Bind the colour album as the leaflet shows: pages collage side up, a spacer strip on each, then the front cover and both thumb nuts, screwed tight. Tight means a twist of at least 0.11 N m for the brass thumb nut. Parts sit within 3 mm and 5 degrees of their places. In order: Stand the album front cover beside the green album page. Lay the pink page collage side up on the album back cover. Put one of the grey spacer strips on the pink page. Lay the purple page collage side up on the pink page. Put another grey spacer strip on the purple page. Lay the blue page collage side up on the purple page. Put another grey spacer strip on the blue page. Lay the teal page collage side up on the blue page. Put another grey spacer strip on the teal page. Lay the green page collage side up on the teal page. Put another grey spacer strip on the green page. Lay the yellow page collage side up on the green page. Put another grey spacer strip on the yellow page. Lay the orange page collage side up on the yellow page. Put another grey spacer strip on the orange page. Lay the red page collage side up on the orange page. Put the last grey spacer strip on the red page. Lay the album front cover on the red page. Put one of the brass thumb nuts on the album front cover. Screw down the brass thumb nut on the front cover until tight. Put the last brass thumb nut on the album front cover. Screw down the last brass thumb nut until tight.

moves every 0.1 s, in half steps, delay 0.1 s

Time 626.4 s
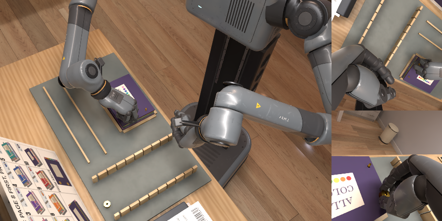C556 R481761419507600498595493470001t517540621i525562625m506555623r486543556e451698507 L519711386470536588505408539005t517464624i524442624m506442624r486442621e623693371

hold
hold
hold
hold
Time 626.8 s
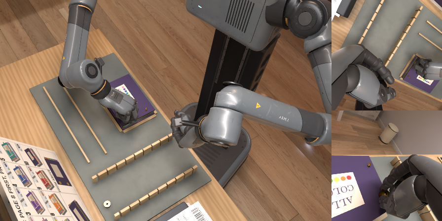C556 R481761419506600498595493470001t518541621i525563625m506553622r486543556e451698507 L519711386470536588505408539005t517464624i524442624m506442624r486442621e623693371

Rt499493502i500497499m500504503r500499505
Rt499496502i500496499m500504503r500498510
Rt500502500i499493498m500503502r500498507
Rt501510497i499490497m500498499r500500501
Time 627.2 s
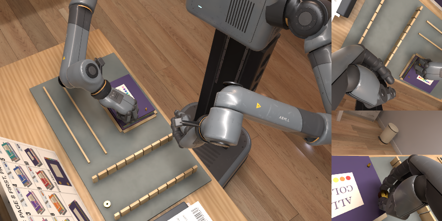C556 R482761418506600497595493470006t517536623i525563625m506555623r487541563e451698507 L519711386470536588505408539005t517464624i524442624m506442624r486442621e623693371

Rt501510497r500500497
hold
Rr500500497
hold
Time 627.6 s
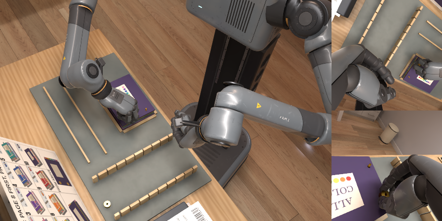C556 R482761419506600498595494470002t518540622i525561625m506555623r487541561e451698507 L519711386470536588505408539005t517464624i524442624m506442624r486442621e623693371

Rr500501497
hold
Rr500501498
hold
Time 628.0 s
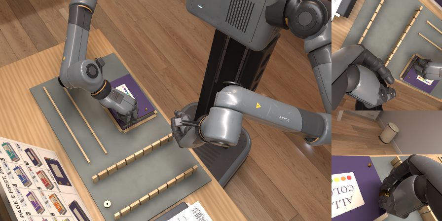C556 R481761419506600498595493469001t519541621i525562625m506554623r487541558e451698507 L519711386470536588505408539005t517464624i524442624m506442624r486442621e623693371

Rr500501499
Rr500501499
R502504501500500500500
R502504501
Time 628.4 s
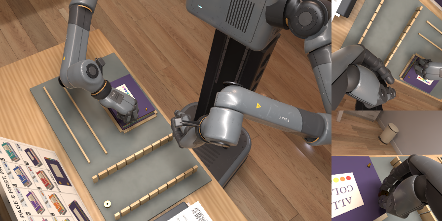C556 R482761419507600498595493470000t518540622i525562625m506552622r486543557e451698507 L519711386470536588505408539005t517464624i524442624m506442624r486442621e623693371

hold
hold
hold
hold
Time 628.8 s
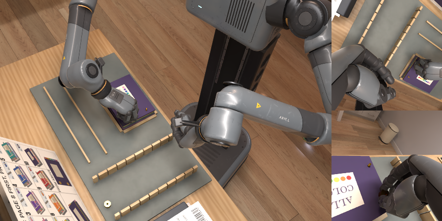C556 R481761419506600498595493470000t519541621i525563625m506551621r486543556e451698507 L519711386470536588505408539005t517464624i524442624m506442624r486442621e623693371

hold
hold
hold
hold
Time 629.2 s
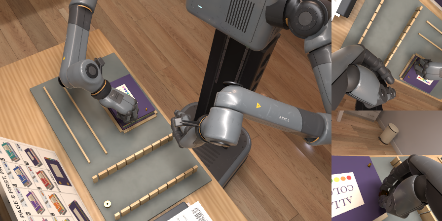C556 R482761419507600498595493470000t519541621i525563625m506550621r486543556e451698507 L519711386470536588505408539005t517464624i524442624m506442624r486442621e623693371

hold
hold
hold
hold
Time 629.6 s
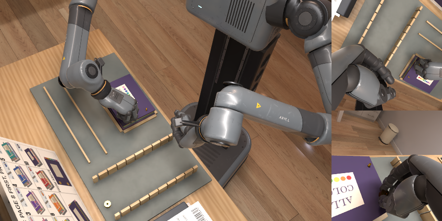C556 R482761419507600498595493470000t519541621i525563625m506551621r486543556e451698507 L519711386470536588505408539005t517464624i524442624m506442624r486442621e623693371

hold
hold
hold
Rt499505499m500501501
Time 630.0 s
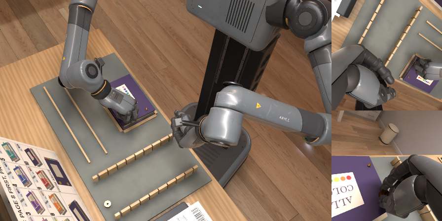C556 R482761419507600498595493470000t519541621i525563625m506551621r486543556e451698507 L519711386470536588505408539005t517464624i524442624m506442624r486442621e623693371

Rt499506498m500501501
hold
Rt500506498
Rt500505499i499491498
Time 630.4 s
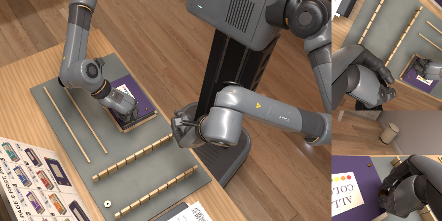C556 R481761419506600498595493470000t518541622i525563625m506551622r486543556e451698507 L519711386470536588505408539005t517464624i524442624m506442624r486442621e623693371

Rt500506498i499490497
hold
Rt500506498m500500501
Ri499489497
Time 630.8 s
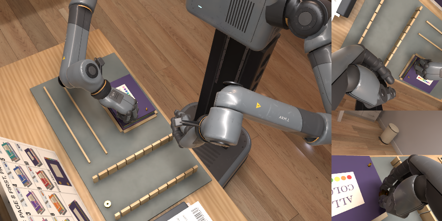C556 R481761419506600498595493470000t519541621i525563625m506551621r486543556e451698507 L519711386470536588505408539005t517464624i524442624m506442624r486442621e623693371

hold
Rt499506498
Rm500501500
hold
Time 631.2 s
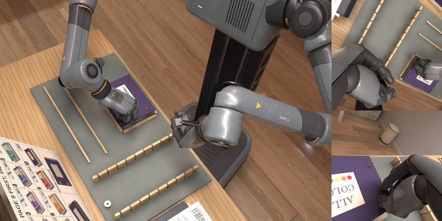C556 R481761419507600498595493470000t519541621i525563625m506550622r486543556e451698507 L519711386470536588505408539005t517464624i524442624m506442624r486442621e623693371

hold
hold
Rt499505499i499490497
Rt499503500i499491498m500502502
Rt500504499m500502501
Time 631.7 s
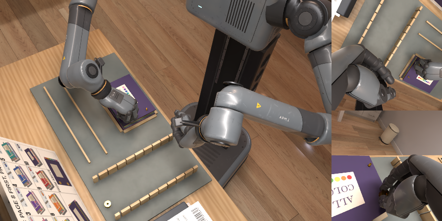C556 R482761419507600498595493470000t518541621i525563625m506550621r486543556e451698507 L519711386470536588505408539005t517464624i524442624m506442624r486442621e623693371

Rt500506498i499491497m500502501
Ri499491497m500502501
Rm500502501
Rt500508498i499489497m500499501
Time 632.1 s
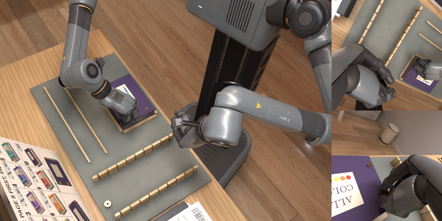C556 R482761419507600498595493470000t518541622i525563625m506551621r486543556e451698507 L519711386470536588505408539005t517464624i524442624m506442624r486442621e623693371

Rt500507498m500501501
Rt499501500i499493498m500505502r500499502
R504504498t499490501i500501498m500514502r500498506
Rt498483502i501506499m500514502r500499506
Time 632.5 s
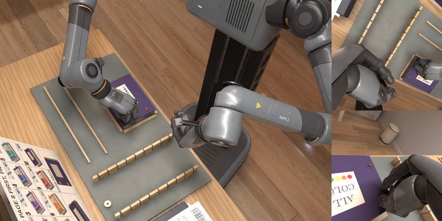C556 R481761419506600498595493470000t519541622i525564626m506551622r486543557e451698507 L519711386470536588505408539005t517464624i524442624m506442624r486442621e623693371

Rt498483502i501507499m500518503r500499506
Rt499485501m500513502r500499505
Ri500502500m500506501
Rt500496500m500501500
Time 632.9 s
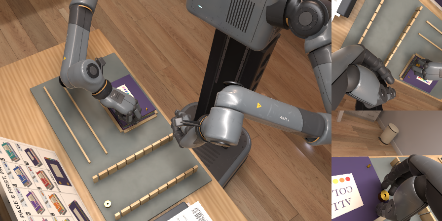C556 R482761419506600498595493470032t516523623i526571624m506571625r487540566e451698507 L519711386470536588505408539005t517464624i524442624m506442624r486442621e623693371

hold
R497504501t500501501
R497502501t500502501
R497502501
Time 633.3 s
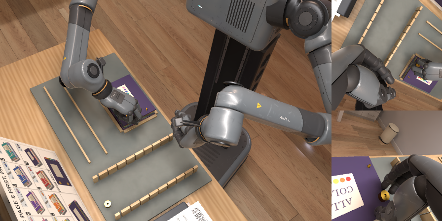C556 R482761419506600498595494470034t516521623i526571625m506571625r487540566e451697507 L519711386470536588505408539005t517464624i524442624m506442624r486442621e623693371

R498500499t501502500
R498500499
R497498498
R498496499
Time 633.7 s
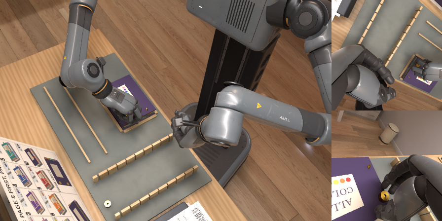C556 R482760419506600498595493470032t517523624i526571625m506571625r487540566e451697507 L519711386470536588505408539005t517464624i524442624m506442624r486442621e623693371

R498494499
R498494499
hold
hold
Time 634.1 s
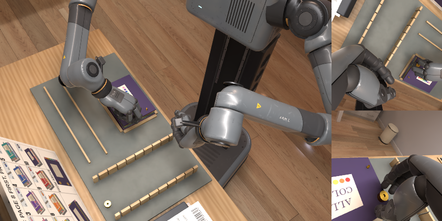C556 R482760419507600498595493470031t517523624i526571625m506571625r487540566e451697507 L519711386470536588505408539005t517464624i524442624m506442624r486442621e623693371

hold
hold
R500496500500494500500
R500492500500486500500
R501490498500478500500
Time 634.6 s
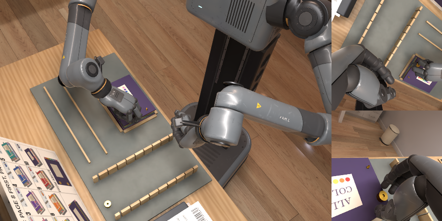C556 R482759419507600498596493474031t517523624i526571625m506571625r487540566e451697506 L519711386470536588505408539005t517464624i524442624m506442624r486442621e623693371

R503488499500470500500
R503490499500466500500
R503492499500464500500
R503496499501464503500
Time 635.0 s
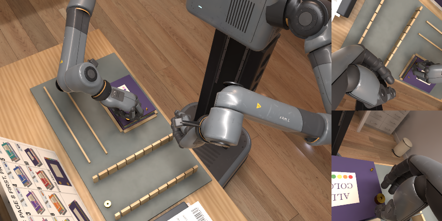C556 R482757419507600499600493495031t517523624i526571625m506571625r487540566e450696501 L519711386470536588505408539005t517464624i524442624m506442624r486442621e623693371

R503496499501466503500
R503496499499466502500
R503496499499464502500
R504498500499464502500
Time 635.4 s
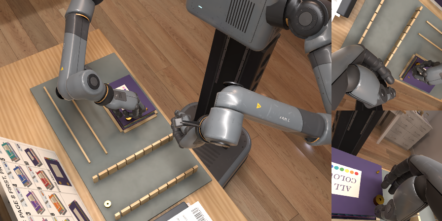C556 R482756418506600500598494521031t517523624i526571625m506571625r487540566e450695494 L519711386470536588505408539005t517464624i524442624m506442624r486442621e623693371

R503498499500466500500
R503496499502466501500
R503496499501466503500
R505496498499464502500
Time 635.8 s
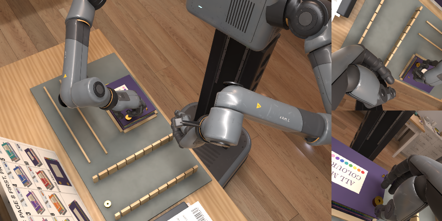C556 R483755418504600502587495549031t517523624i526571625m506571625r487540566e451693485 L519711386470536588505408539005t517464624i524442624m506442624r486442621e623693371

R505496498499464502500
R504496500499466502500
R504496500499468502500
R503498499502474501500
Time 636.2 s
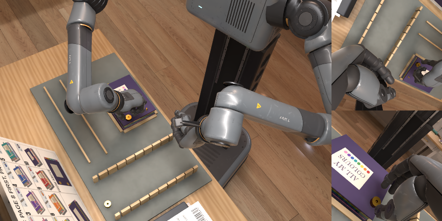C556 R484754418503600502571497570031t517523624i526571625m506571625r487540566e452692479 L519711386470536588505408539005t517464624i524442624m506442624r486442621e623693371

R503498499502482501500
hold
hold
R499500502500500500500
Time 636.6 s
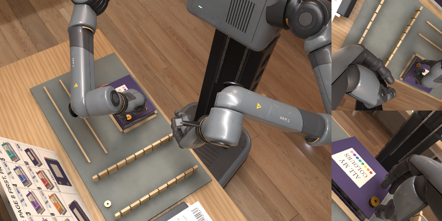C556 R484754418502600503566496575031t517523624i526571625m506571625r487540566e452691477 L519711386470536588505408539005t517464624i524442624m506442624r486442621e623693371

hold
hold
Rt499496501i500505502m500496498
Rt499485502i501516503m500483487
Rt500473500i503526500m500474468
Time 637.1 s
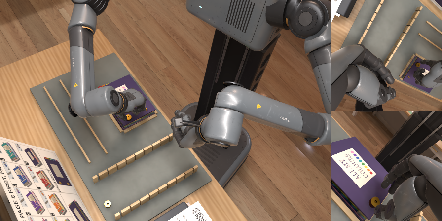C556 R484754418502600503565496576032t517522624i526573625m506570624r487540566e452691477 L519711386470536588505408539005t517464624i524442624m506442624r486442621e623693371

Rt501471498i503526497m500481463
Rt501479496i502517496m500492471
Rm500498482
hold
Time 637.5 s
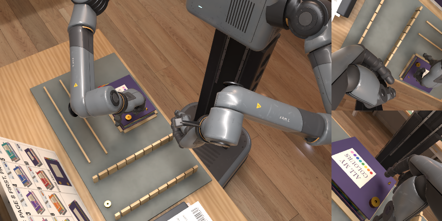C556 R484754418502600503566496575066t517492623i529603624m506544584r487540566e452691477 L519711386470536588505408539005t517464624i524442624m506442624r486442621e623693371

Rm500500496
Rt500499500
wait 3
R500502500t500512502i500497500
R502504501t500517501i499492500
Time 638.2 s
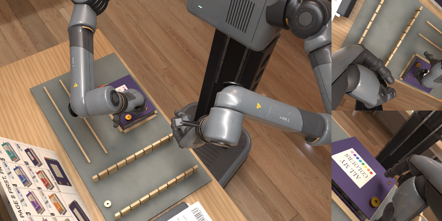C556 R484754418502600503566496575068t517487622i529601625m506544575r487540566e452691477 L519711386470536588505408539005t517464624i524442624m506442624r486442621e623693371

R502506501t500516496i499491499
R500506500t500513490
R500506500t500512485i500493492
R500506500t500511489i499489486
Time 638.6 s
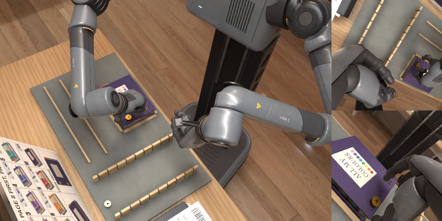C556 R484755418502600503566496575041t517509616i527589625m506544575r487540566e453692477 L519711386470536588505408539005t517464624i524442624m506442624r486442621e623693371

R501510498t500510494i499489486
R501512498t500503498i499490491
R501516498t500504500i499492497
R500520500t500504500i500499499m500500499
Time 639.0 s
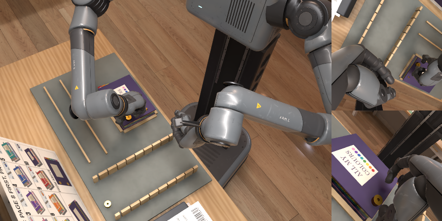C556 R484757418502600503566496575024t517519608i527576610m506544575r487540566e453692476 L519711386470536588505408539005t517464624i524442624m506442624r486442621e623693371

R499522502t500501500i500498500
R499520502t500498500
R499518502t500500499i500495499m500500499r500500499
R502514501t500499500i500499500m500500501r500500501
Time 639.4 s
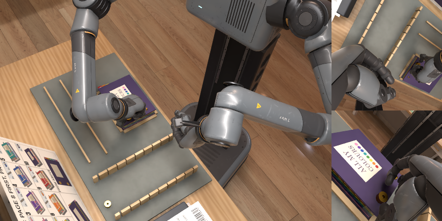C556 R484762418502600503566496575021t517520608i526571609m506544574r487540566e454694476 L519711386470536588505408539005t517464624i524442624m506442624r486442621e623693371

R502510501t500503499i500497499m500500499r500500499
R502506501t500501500i500501500m500500501r500500501
hold
R500500500i500501501
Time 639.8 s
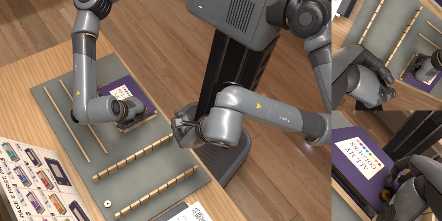C556 R484764418502600503566496575018t517522607i526569608m506544574r487540566e455695476 L519711386470536588505408539005t517464624i524442624m506442624r486442621e623693371

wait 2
R500500500
R499502502
hold
R501502503
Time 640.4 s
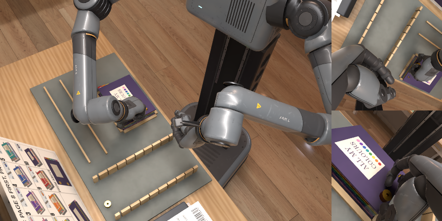C556 R484765418502600503566496575018t517522607i526570609m506544575r487540567e455695476 L519711386470536588505408539005t517464624i524442624m506442624r486442621e623693371

hold
R499500502
hold
hold
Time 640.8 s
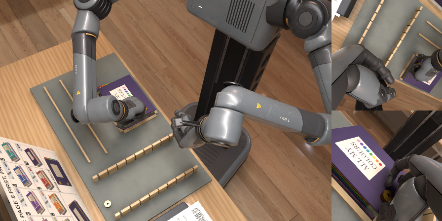C556 R484765418502600503566496575018t517522607i526570609m506544575r487540567e455695476 L519711386470536588505408539005t517464624i524442624m506442624r486442621e623693371

Rt500502500i500497500
Rt500505500i500495500
Ri500495500
Ri500495500
Rt500502500i500495500
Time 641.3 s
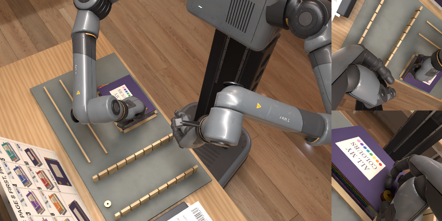C556 R484765418502600503566496575012t517526607i526565609m506544575r487540567e455695476 L519711386470536588505408539005t517464624i524442624m506442624r486442621e623693371

Rt500497500i500495500
Ri500495500
Ri500495500
Ri500495500
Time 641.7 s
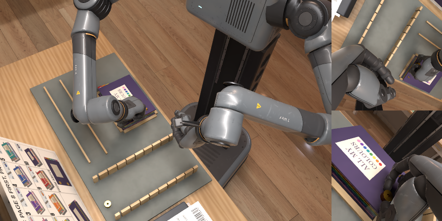C556 R484765418502600503566496575011t517525607i525559609m506544575r487540567e455695476 L519711386470536588505408539005t517464624i524442624m506442624r486442621e623693371

Rt500502500i500498499m500500499r500500499
Rt501509498i500493495m500500497r500500497
Rt501516495i499487491
Ri499487491m500500497r500500497
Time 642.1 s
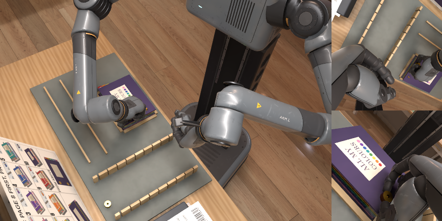C556 R484765419502600503566496575007t517527607i525557609m506544573r487540565e455695476 L519711386470536588505408539005t517464624i524442624m506442624r486442621e623693371

Rt501508497i499490494m500500497r500500497
Rt501505497i499492494m500500497r500500497
Rm500500497r500500497
Rm500500497r500500497
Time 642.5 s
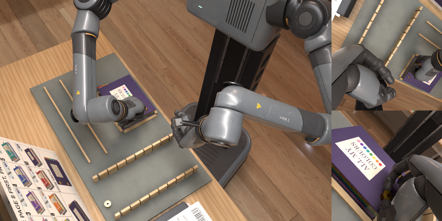C556 R484765418502600503566496575006t517529608i525558609m506544569r487540561e455695476 L519711386470536588505408539005t517464624i524442624m506442624r486442621e623693371

hold
R502500501m500500497r500501498
hold
Rt501505497i499490494m500500497r500501498
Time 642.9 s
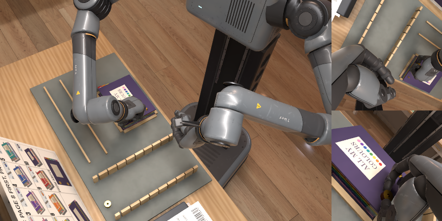C556 R484765418502600503566496575006t518529607i525558609m506544566r487541558e455695476 L519711386470536588505408539005t517464624i524442624m506442624r486442621e623693371

R502500501500502500500t501509496i499487492m500501498r500501499
R502500501500504500500t502511495i499485491r500501499
R500500500500510500500t502513494i499484490r500501499
R501500498499516502500t503515493i499482488
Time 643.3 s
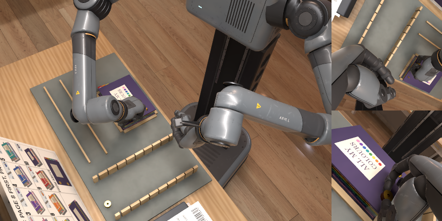C556 R484765418503600503568496573006t517529607i525558609m506545563r486542557e455695477 L519711386470536588505408539005t517464624i524442624m506442624r486442621e623693371

R501500498499518502500t503514493i499483489
R501500498498520499500t503512494i499484490
R500498496498518499500t503515493i499484491
R499496497500514500500t504516493i499485491
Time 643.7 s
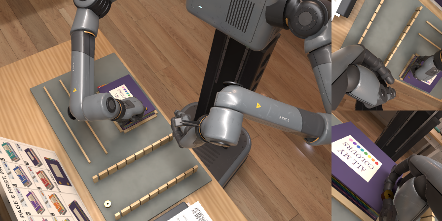C556 R484765418503600502577496564000t516532606i524552606m506545563r486543556e454696479 L519711386470536588505408539005t517464624i524442624m506442624r486442621e623693371

Rt504514494i499486492
R501498498t505517492i499484489
Rt505515493i499486490
Rt505517492i499484489
Ri499483488
R501498498500502500500t506518491
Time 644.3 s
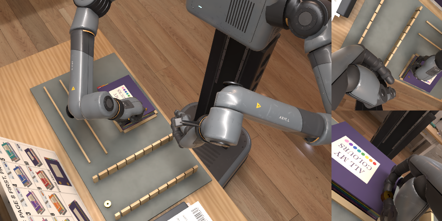C556 R484765418503600502580496561000t514533606i524552608m506545563r486543556e454696480 L519711386470536588505408539005t517464624i524442624m506442624r486442621e623693371

R501498498500506500500
R501498498500510500500e501508510
R502498497500516500500
R502498497500518500500
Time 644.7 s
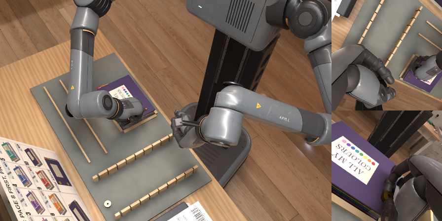C556 R484765418503600502584496554000t513533606i524551608m506545563r486543556e454697482 L519711386470536588505408539005t517464624i524442624m506442624r486442621e623693371

R502498497500520500500
R500498496500518500500
R501498494497512501500
R503498495497508501500
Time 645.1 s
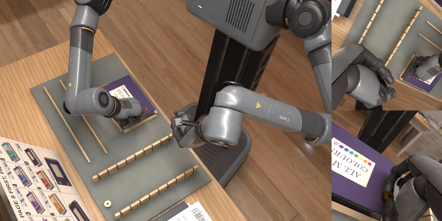C556 R484765418503600502589496544000t512533606i524551608m506545563r486543556e453698484 L519711386470536588505408539005t517464624i524442624m506442624r486442621e623693371

R503498495500504500500
hold
hold
hold
R502498497500504500500
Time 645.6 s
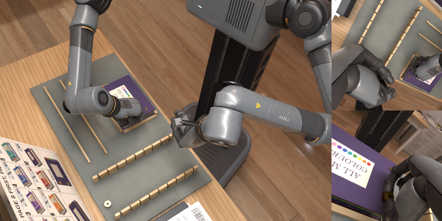C556 R484765418503600502591496542000t512533606i524551608m506545563r486543556e453698485 L519711386470536588505408539005t517464624i524442624m506442624r486442621e623693371

R502498497500508500500
R503498495500512500500
R502498497499518502500t509520490i499482487
R500498496497520501500
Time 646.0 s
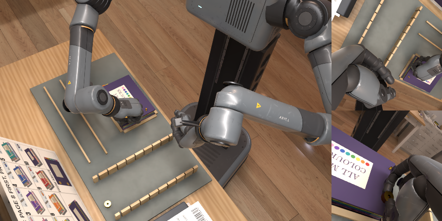C556 R484765418503600502593496536000t512534606i524551608m506545563r486543556e453698487 L519711386470536588505408539005t517464624i524442624m506442624r486442621e623693371

R498498496500520500500
R498498496500516500500
R500498496500510500500
R500498496500506500500t510519490i498481486
